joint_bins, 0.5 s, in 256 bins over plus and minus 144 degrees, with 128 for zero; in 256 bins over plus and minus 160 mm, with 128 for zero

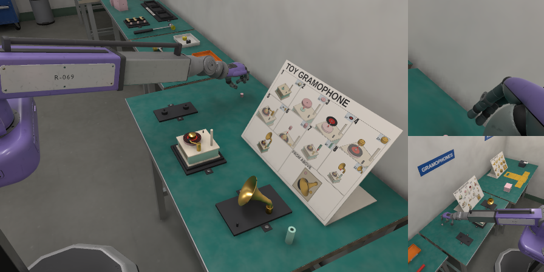R joints -17 74 217 -23 -13 29, 871 243 80, 41 11 -91, 90 13 42, 25, tips 15 28 122, 24 68 123, 6 68 123, -9 31 78, -18 32 70. Torso joints 712. Base. Camera 273 -717 692, 33 71 -62, 91 -42 -1

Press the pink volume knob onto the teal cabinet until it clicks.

128 127 142 132 129 123 70 128 128 128 128 128 128 128 128 128 128 128 128 128 128 128 128 128 128 128
